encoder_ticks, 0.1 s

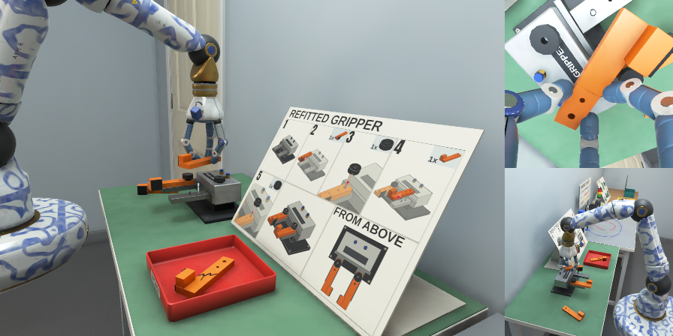R joints 35 23 37 97 -15 65 -110, 509 -51 985, 0 -1 -100, -44 90 -1, 29, tips 0 -24 147, 19 11 145, -18 11 146. Torso joints 481. Base. Camera 212 -821 1165, 47 85 -24, 88 -48 2
2448,2305,2469,3156,1872,2785,800,29,0,-24,147,19,11,145,-18,11,146,481,0,0,2048

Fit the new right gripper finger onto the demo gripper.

2489,2233,2420,3242,1924,2757,939,14,0,-17,144,18,6,143,-18,6,145,481,0,0,2048
